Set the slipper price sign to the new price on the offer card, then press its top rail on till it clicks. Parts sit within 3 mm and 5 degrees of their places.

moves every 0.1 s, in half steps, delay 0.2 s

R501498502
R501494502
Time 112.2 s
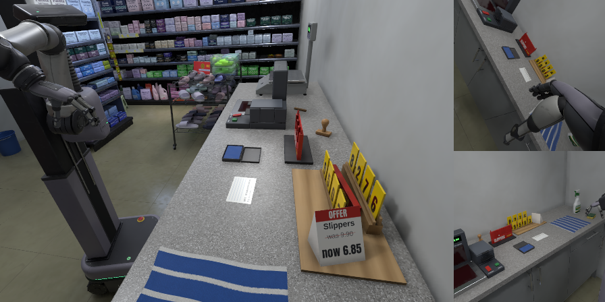C529 R401551390500600500600500509081t513490603i518589604m503589605r489590602e359505457

R501484502e500484500
R499468503e500468500
R499450503e500452500
R499434504e498444501
R501430504e498442501
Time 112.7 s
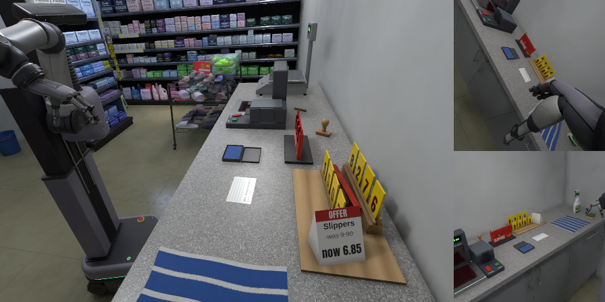C529 R401549390500600500600500509081t513490603i518589604m503589605r489590602e359501457

R501434502e499442498
R501440502e499442498
R501440502e499442498
R501442502e500442500
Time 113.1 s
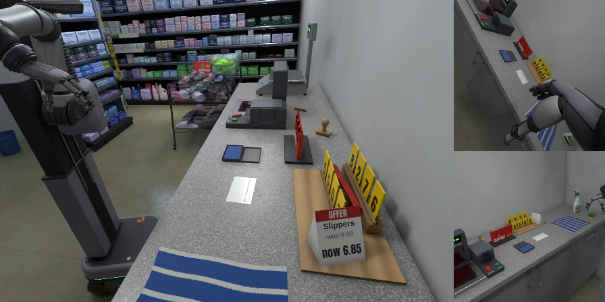C529 R401538390500600500600500509081t513490603i518589604m503589605r489590602e359492457

R501440502e500442500
R499442503e500442500
R499444503e500442500
R499452503e502442499
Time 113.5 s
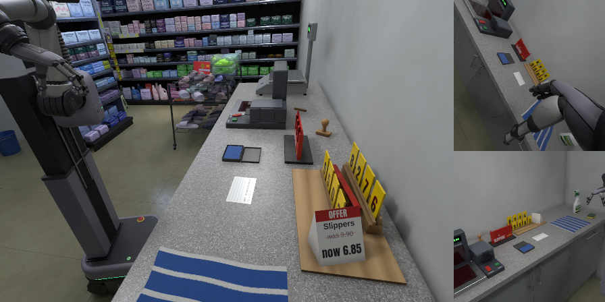C529 R401529390500600500600500509081t513490603i518589604m503589605r489590602e359483456

R501464504e502454499
R501480504
hold
hold
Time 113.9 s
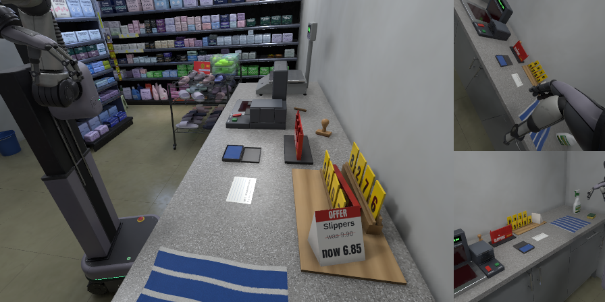C529 R401522390500600500600500509081t513490603i518589604m503589605r489590602e359476457

hold
hold
Re513502502
Re523504504
hold
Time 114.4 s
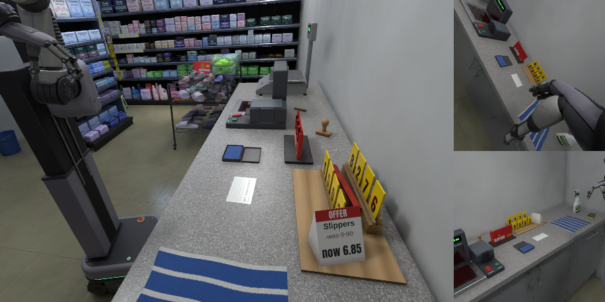C529 R401522390500600500600500509081t513490603i518589604m503589605r489590602e359475457

hold
hold
hold
hold
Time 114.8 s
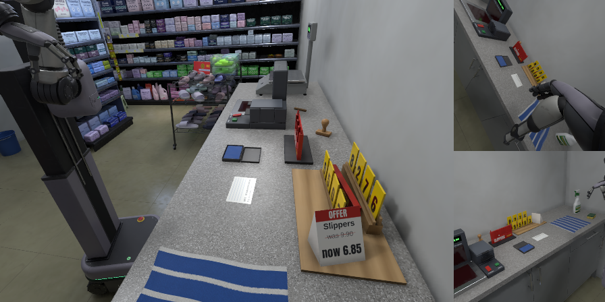C529 R401522390500600500600500509081t513490603i518589604m503589605r489590602e362476457

B502495500
B507487500
B512477500
B517468501
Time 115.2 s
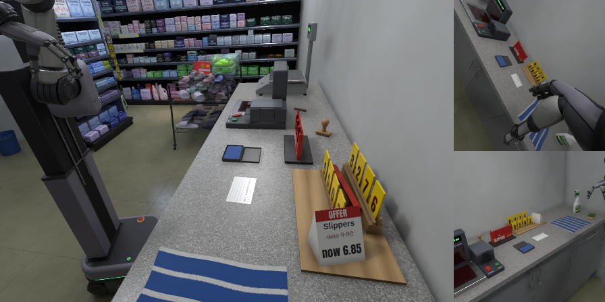C529 R401521389500600499600500509081t513490603i518589604m503589605r489590602e363476455

B521459501
B525451501
B528446500
B530442500
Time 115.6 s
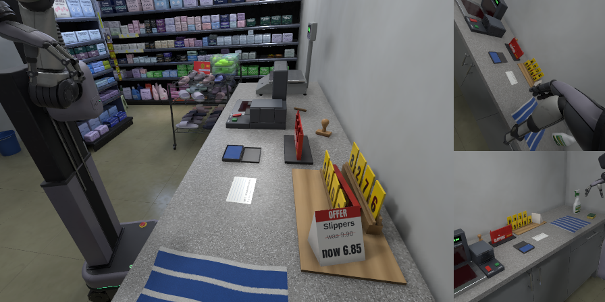C529 R412522373500600500600500509081t513490603i518589604m503589605r489590602e373476440

B531439501
B532437501
B532438501
B531440501
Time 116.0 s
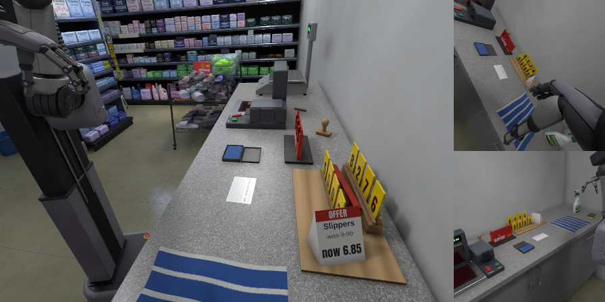C529 R427522349500600500600500509081t513490603i518589604m503589605r489590602e388476416

R499498504 B529443501
B526448501
B523455500
B519463500
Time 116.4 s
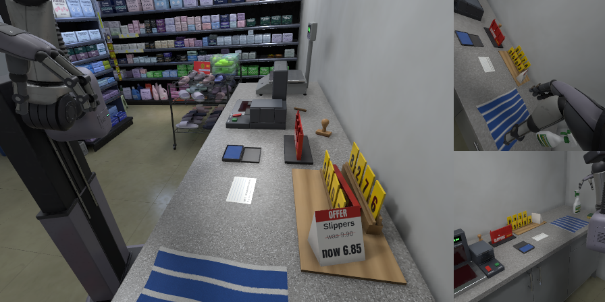C529 R442522326500600500600500509081t513490603i518589604m503589605r489590602e402476394

B515471500
B510481501
B505490500
hold
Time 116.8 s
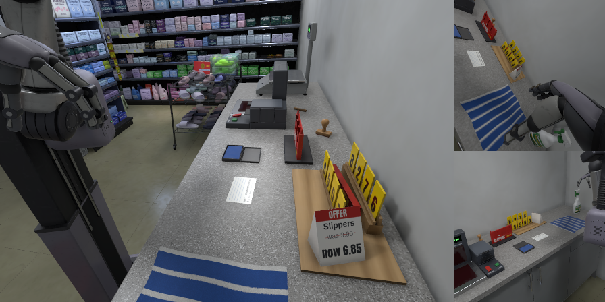C529 R450522314500600500600500509081t513490603i518589604m503589605r489590602e410476382

hold
hold
hold
hold
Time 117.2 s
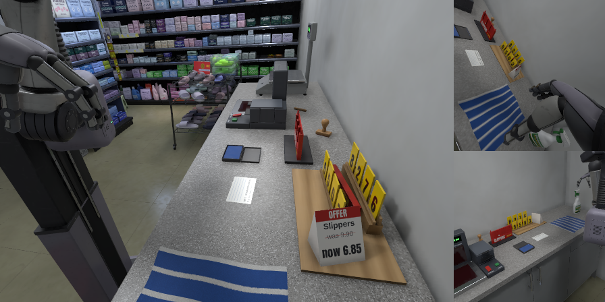C529 R449521314500600500600500509081t513490603i518589604m503589605r489590602e410476381

hold
hold
hold
B500500503
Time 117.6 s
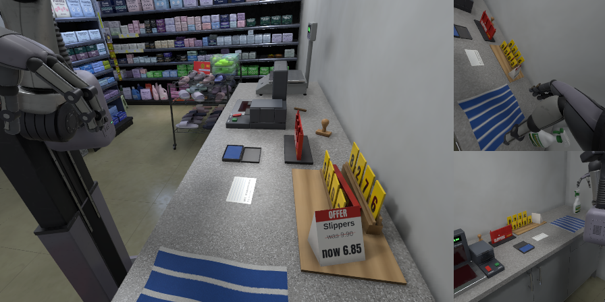C529 R450522314500600500600500509081t513490603i518589604m503589605r489590602e410476381

B500500510
B500499521
B499498531
B499498540
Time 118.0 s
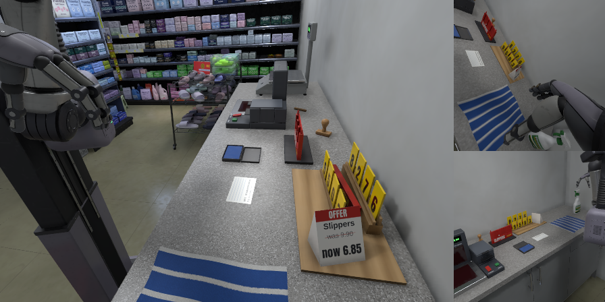C529 R453522316500600500599500512081t513490603i518589604m503589605r489590602e411476382

B499498549
B500498557
B499498564
B499497570
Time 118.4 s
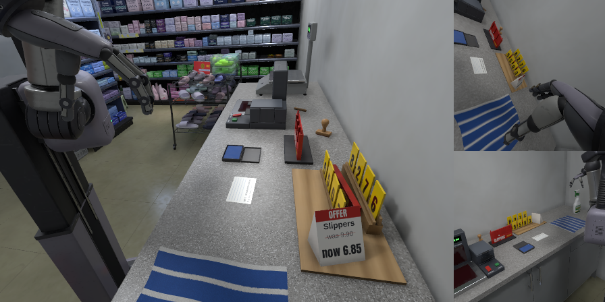C529 R465522327500600500597500526081t513490603i518589604m503589605r489590602e415476386

B499497576
B499496580
B499497583
B499496584
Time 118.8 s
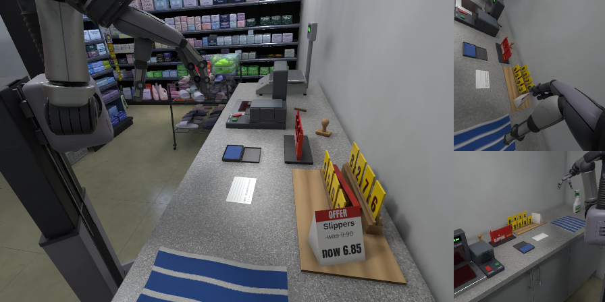C529 R482522348500600500589500546081t513490603i518589604m503589605r489590602e421476395

B499497584
B499496584
B499497582
B499497578
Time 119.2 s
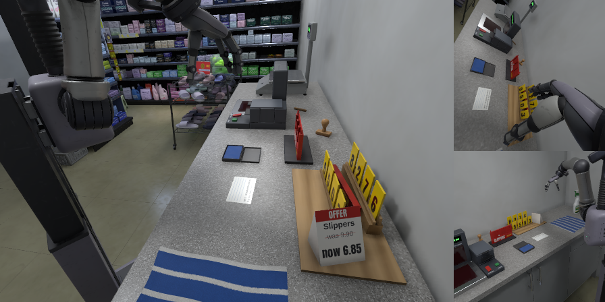C529 R496522375500600500575500566081t513490603i518589604m503589605r489590602e424476406

B499497573
B500497567
B500497561
B499498553
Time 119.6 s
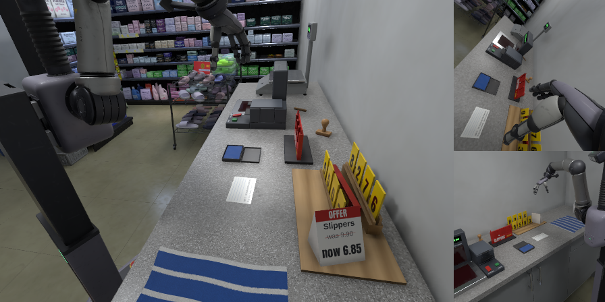C529 R502522401500600500559500580081t513490603i518589604m503589605r489590602e426476416

B499498545
B499499536
B500499526
B500499516
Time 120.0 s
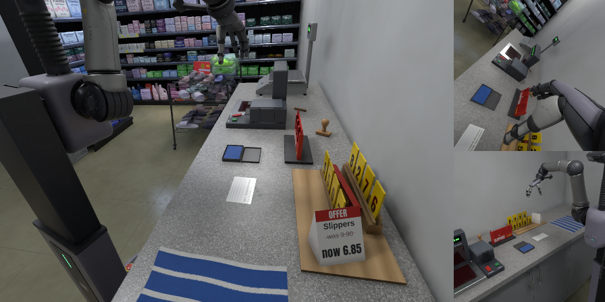C529 R502522418500600500548500588081t513490603i518589604m503589605r489590602e425476422

B500498508
B498494513
B496486528
B493476546
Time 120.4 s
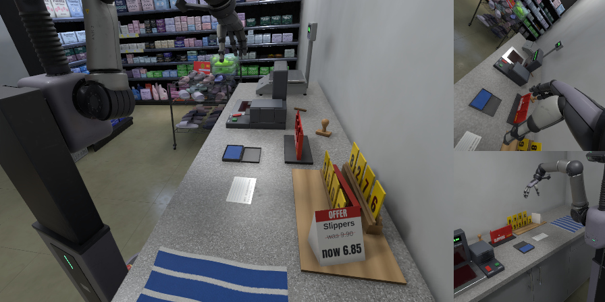C529 R503522422500600500544500590081t513490603i518589604m503589605r489590602e425476424

B492469558
B492466563
B493468560
B493474550
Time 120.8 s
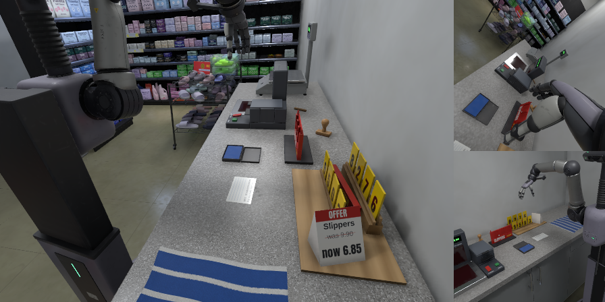C529 R509522434500600500530500595081t513490603i518589604m503589605r489590602e432476424

B495483533
B498493514
hold
hold
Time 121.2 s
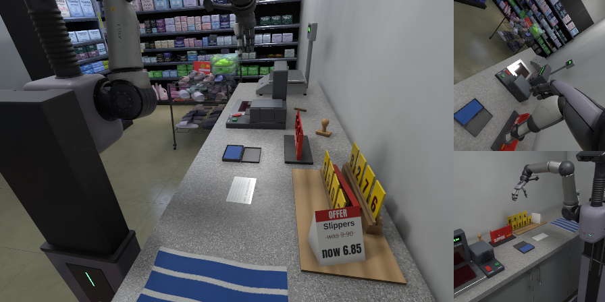C529 R512522443500600500520500598081t513490603i518589604m503589605r489590602e436476424

hold
hold
hold
hold
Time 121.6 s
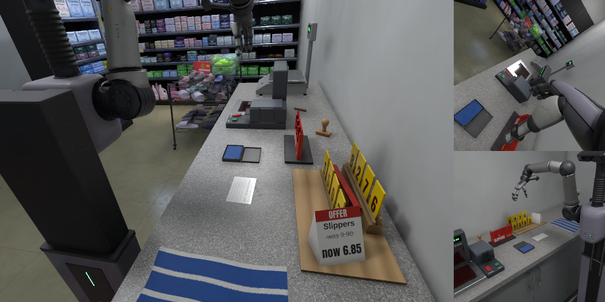C529 R512522443500600500520500598081t513490603i518589604m503589605r489590602e436476424

hold
E497500
E481503
E452509
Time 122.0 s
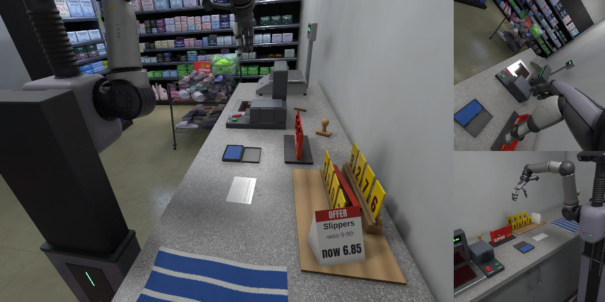C529 R512522443500600500520500598081t513490603i518589604m503589605r489590602e436476424

E416515
E385520
E365523
E359525
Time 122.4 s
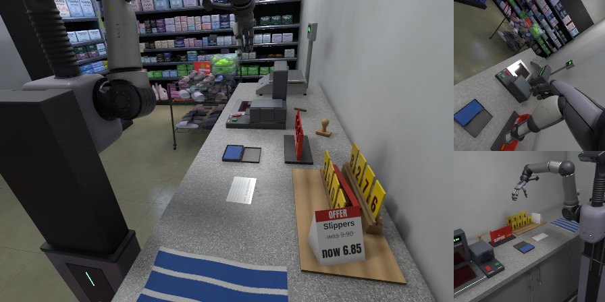C529 R512522443500600500520500598081t513490603i518589604m503589605r489590602e436476424

E368523
E391519
E426513
hold
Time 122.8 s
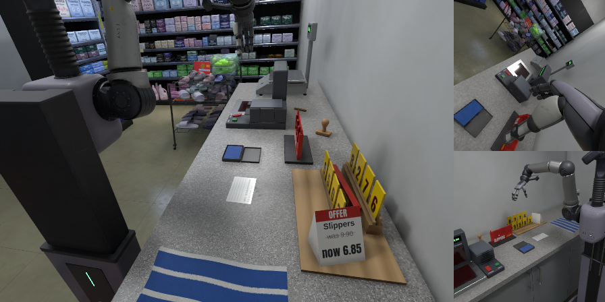C529 R512522443500600500520500598081t513490603i518589604m503589605r489590602e436476424

hold
hold
hold
hold
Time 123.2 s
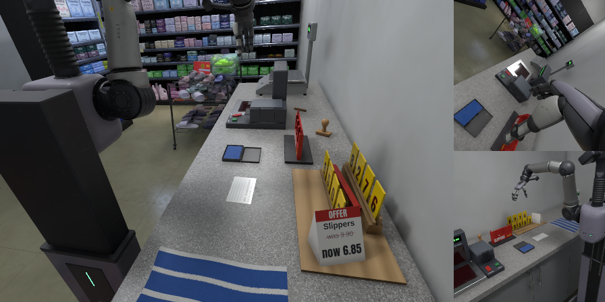C529 R512522443500600500520500598081t513490603i518589604m503589605r489590602e436476424

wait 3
Ri501500500r500491501
Rm501500500r500464495
Ri502500500m502500500r502447473
Rr502458456
Rr502482464
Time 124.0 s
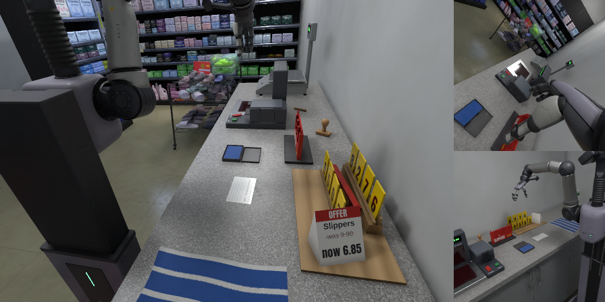C529 R512522443500600500520500598081t513490603i519589604m504589605r489564601e436476424

Rr501496482
Rr500499494
Rr500500495
R500500500
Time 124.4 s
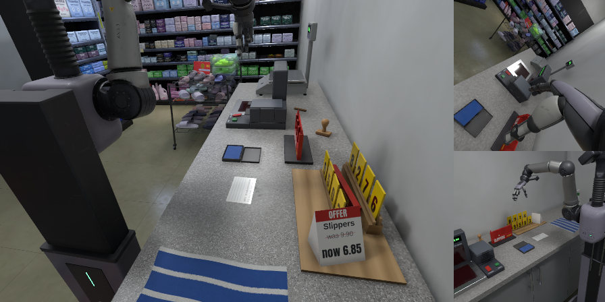C529 R512522443500600500520500598081t513489603i520589604m505589605r492533559e436476424

R510502500502504502500
R528508499504512504500e528504507
R552516495506522506500e549508514
R578528490508534510500e569514519
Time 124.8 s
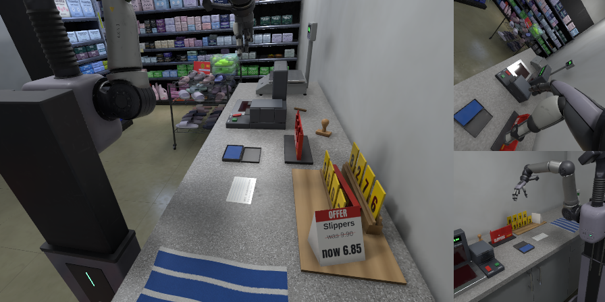C529 R513522442500600501521500598081t513489603i520589604m505589605r491534555e438476424

R601540481509544512500e591524522
R623554468509554514500e607534523
R642568449509564512500e623548522
R655582428509572512500e633562517
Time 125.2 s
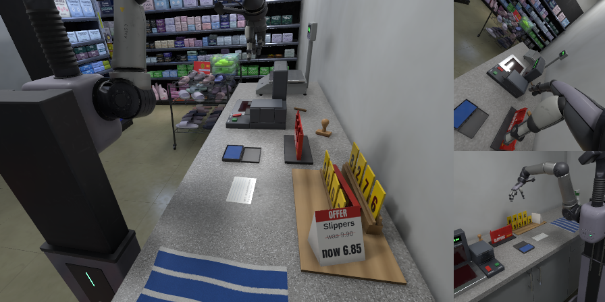C529 R525526441495600505538497592081t513489603i520589604m505589605r491534555e450479428

R661594402506580508500e641580511
R660602376502584506500e640594501
R653606350498586502500e636608489
R638606329494584498500e627616476
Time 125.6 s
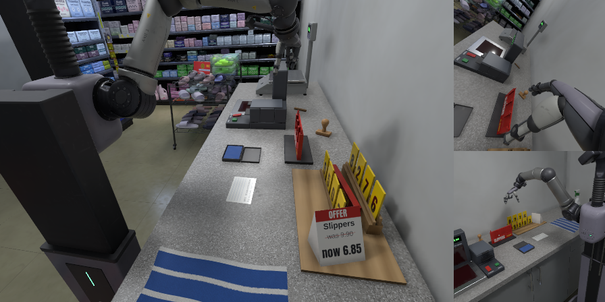C529 R549539431491599512570498571081t513489603i520589604m505589605r491534555e472490430

R621602312492582494500e614622462
R600592301488578493500e600622449
R580580298486572491500e581618440
R558566303485566489500e567610433
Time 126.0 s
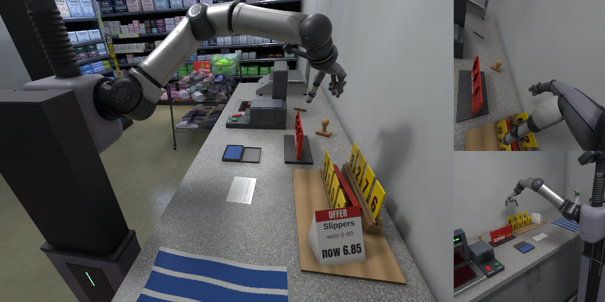C529 R572556405496599513594499534081t513489603i520589604m505589605r491534555e491508426

R541552316485556487500e549600432
R526538335485548487500e535584432
R513528359487540489500e523568439
R504518388490530491500e515552447
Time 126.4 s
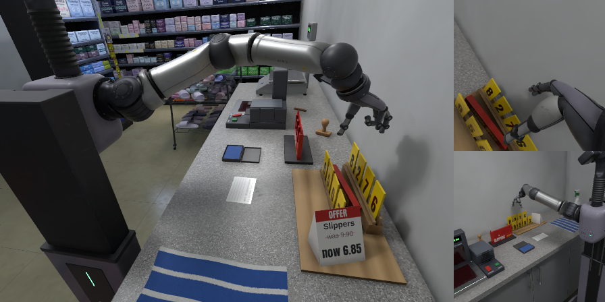C529 R582567375504600506600496500081t513489603i520589604m505589605r491534555e500524415

R500512420492522492500e510538461
R500506450
hold
hold
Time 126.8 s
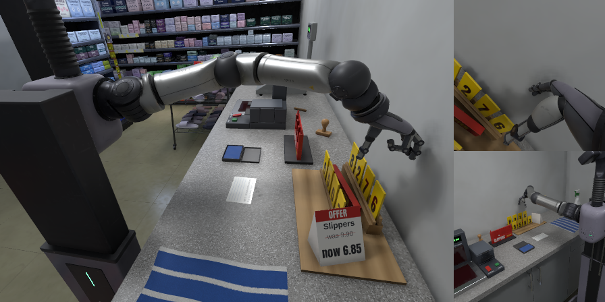C529 R584570357509600499598491484081t513489603i520589604m505589605r491534555e502531409

hold
hold
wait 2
R496496502
R494496504
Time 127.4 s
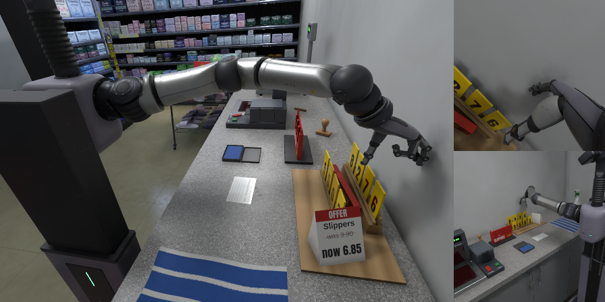C529 R585570355510599498598490482081t513489603i520589604m505589605r491534555e502531408

hold
hold
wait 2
R496524500t500506501i500491501m500493500
R494550498500502498500t500512501i500485501m500488500
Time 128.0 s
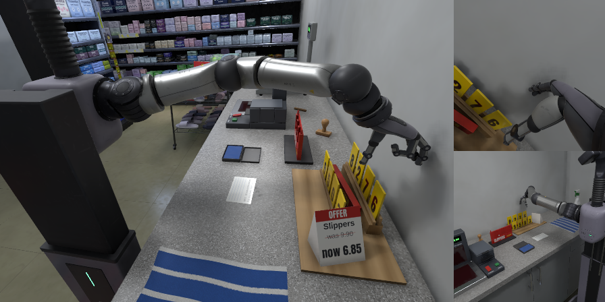C529 R584570355510599498598490482081t513489603i520589604m505589605r491534555e502531408

R494570496t500513501i500487500m500488500
R494572498t500512500i500489500m500488500
R494552498t500512500i500488500m500488500
Rt500513500i500489500m500488500
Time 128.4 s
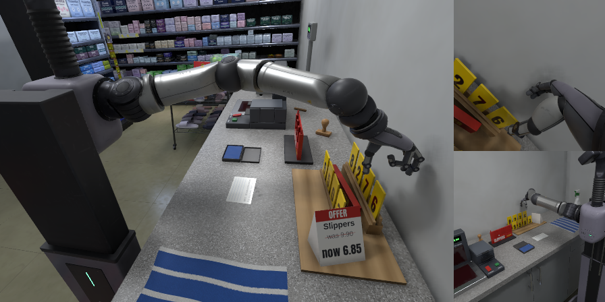C529 R584579354511599498598489482058t513503605i520573605m505576605r491534555e502532409

R496510500t500506500i500495500m500493500
Rt500504500i500497500m500495500
Rt500503500m500497500
Rt500502500i500498500
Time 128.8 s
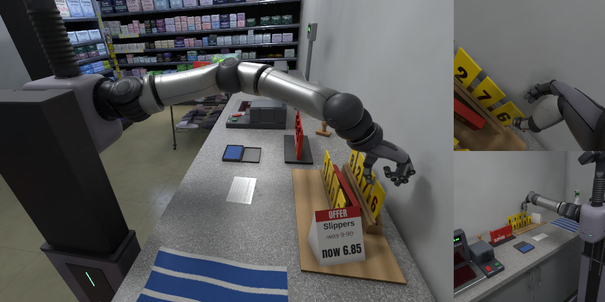C529 R583583354511599498598489482037t513514605i520563605m505564605r491534555e502533408

R498502502t500502500i500497500m500497500
R498524502t500505500i500495500m500495500
R498546500500498502500i500495500m500495500
R498546500t500505500i500495500m500495500
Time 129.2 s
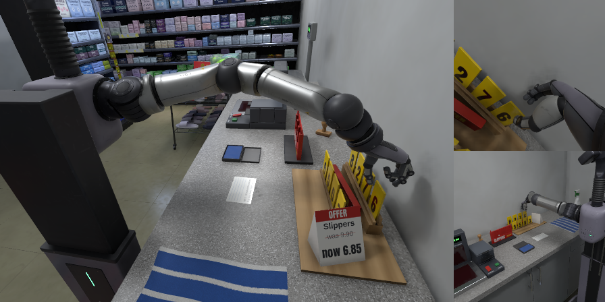C529 R583584354511599498598489482030t513517605i520559605m505560605r491534555e502533408

Rt500505500i500495500m500495500
Rt500505500i500495500m500495500
Rt500505500i500494500m500495500
Rt500505500i500494500m500495500
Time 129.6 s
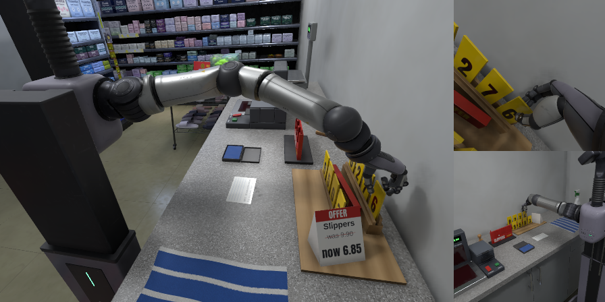C529 R584590354510600498598490482018t513523605i520553606m505554605r491534555e503534407

Rt500505500i500494500m500495500
Rt500505500i500494500m500495500
R498498502t500506500i500494500m500494500
Rt500506500m500494500
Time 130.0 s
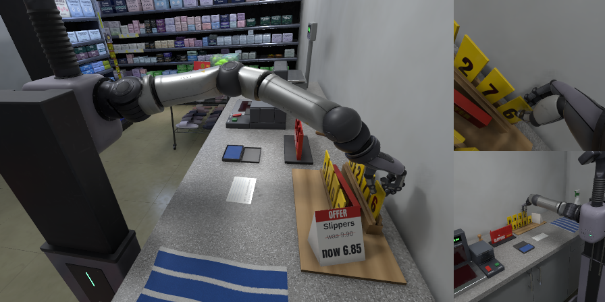C529 R584590354510600498598490482005t513529605i520546606m505548606r491534555e503534407

Rt500503499m500499499
R498496502t501517493i497491496m499494496r500500499
R498492502t504530484i495484492m499487491r500500497
R498472502t505536477i494480489m499483489
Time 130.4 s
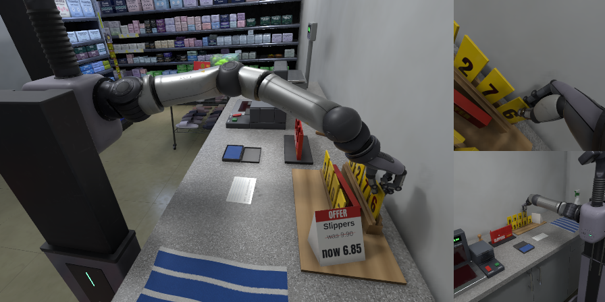C529 R584590354510600498598490482000t513531605i520544606m505544605r491534555e503534407

R498446502t505534478r500500498
R496418502t505534479r500500498
R496398504i494480489r500500498
R497388512r500500498
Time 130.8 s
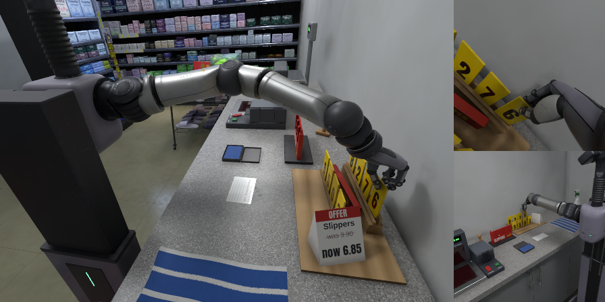C529 R584583354510600498598490482000t513534604i520543606m505544605r491534552e502533408

R495388528
R491408563r500501498
R487434599500502498500e486470591
R482464629e478474617
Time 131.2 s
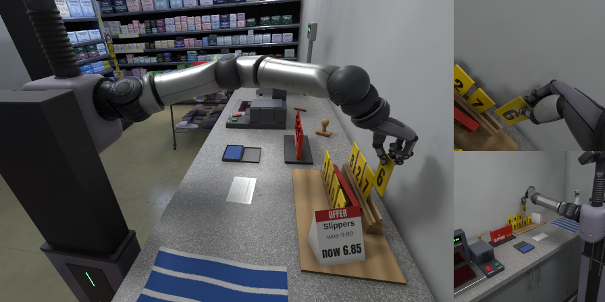C529 R583567357510600499598490482000t512533604i520543606m505544605r491534550e502529411

R479486647498504500500r500501498e468484630
R478500655e460490628
R478504655e454500622
R478506655500502502500e448506615
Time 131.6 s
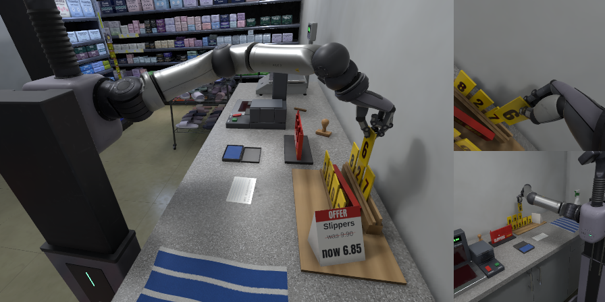C529 R581563378511599498598489481000t512533604i520543606m505544605r491535547e497525430

R478506655e445512605
R478504655500504502500e443518597
R478504653e440522589
R478502653e438524581
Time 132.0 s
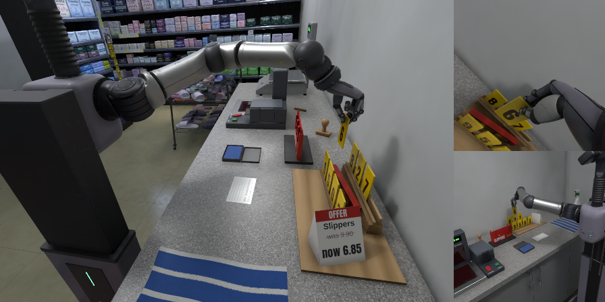C529 R577564402510599497597489480000t512533604i520543606m505544605r491536547e488526448

R478504653500502500500e440528573
R478502653500502500500e439530565
R478504653502504500500e447532555
R478504653e450532547
